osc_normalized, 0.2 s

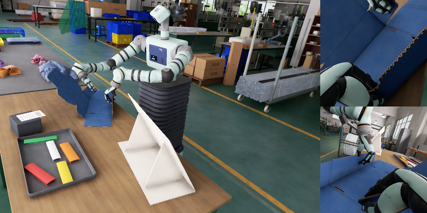R 562 -152 855, -38 42 -82, 50 84 21, 4, tips 13 29 105, 18 46 106, 3 45 106. L 557 59 841, -20 16 -97, -77 58 26, 0, tips 13 -30 104, 17 -39 103, 3 -40 104. Base. Camera 1388 1231 1462, -68 -61 -40, -70 71 10

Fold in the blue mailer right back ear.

[0.000, 0.000, 0.000, 0.000, 0.000, 0.000, 1.00, 0.002, 0.042, -0.023, -0.003, -0.018, -0.020, 0.003, -0.007, -0.015, 0.000, 0.000, 0.000, 0.000, 0.000, 0.000, 1.00, 0.000, 0.000, 0.000, 0.000, 0.000, 0.000, 0.000, 0.000, 0.000, 0.000, 0.000, 0.000]
